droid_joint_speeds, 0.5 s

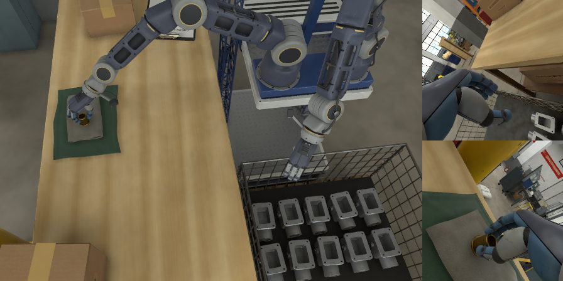R joints 95 58 16 71 16 8 -38, 298 -851 50, 5 -14 -99, 35 -92 15, 22, tips 13 21 105, 18 55 105, 3 57 106, -11 51 102. L joints -61 28 -26 121 -39 -12 49, 601 -200 110, 7 -5 -100, -81 57 -9, 41, tips 13 -12 104, 17 -66 105, 3 -66 105, -10 -66 102. Torso joints 547. Camera 993 -529 1049, -48 9 -87, 14 99 3

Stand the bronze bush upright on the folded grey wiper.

[0.00, 0.02, 0.00, -0.01, -0.01, 0.01, 0.00, 0.89, -0.001, -0.020, 0.005, 0.002, 0.009, 0.002, 0.000, 0.010, 0.003, 0.000, 0.000, 0.000, 0.00, 0.00, 0.00, 0.00, 0.00, 0.00, 0.00, 0.50, 0.000, 0.000, 0.000, 0.000, 0.000, 0.000, 0.000, 0.000, 0.000, 0.000, 0.000, 0.000, 0.000]
